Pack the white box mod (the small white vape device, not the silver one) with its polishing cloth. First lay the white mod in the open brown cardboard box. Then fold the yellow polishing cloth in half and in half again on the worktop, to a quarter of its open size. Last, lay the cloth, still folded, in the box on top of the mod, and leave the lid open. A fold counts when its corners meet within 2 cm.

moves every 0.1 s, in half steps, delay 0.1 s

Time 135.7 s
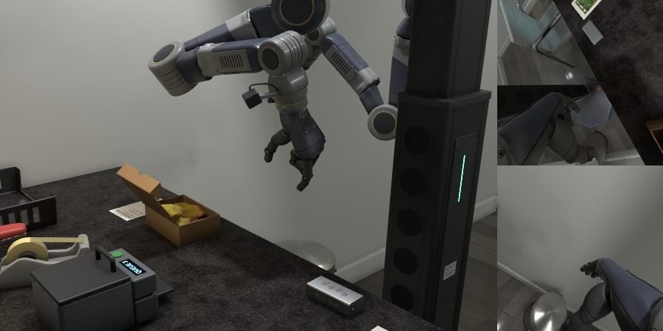C518 R527582646500600500436500577096t515488623i521606624m504606625r487607622l472604602e590584596 L518588508471583549429448547048t515497624i515410625m506457574r490460566l478461559e461543549

done
